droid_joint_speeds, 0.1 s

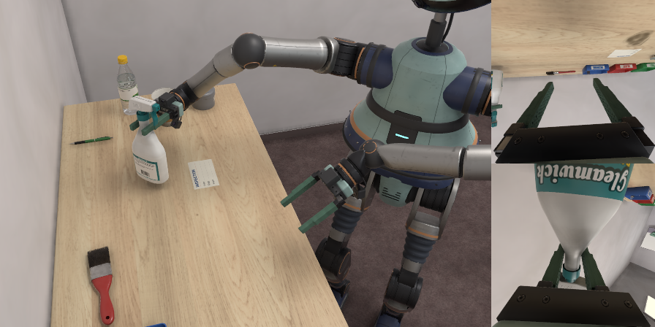R joints 112 31 127 88 146 95 45, 491 -616 211, 100 -4 0, 4 100 0, 31. L joints 97 8 -106 100 -148 51 -94, 519 -135 158, 69 -50 -53, 59 81 0, 80. Torso joints 380. Camera 1237 153 969, -66 -39 -65, -51 86 0

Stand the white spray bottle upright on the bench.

[-0.15, 0.11, 0.12, -0.09, 0.02, 0.04, -0.08, 1.00, 0.00, 0.01, 0.00, 0.02, -0.01, 0.01, 0.01, 0.00, 0.000]
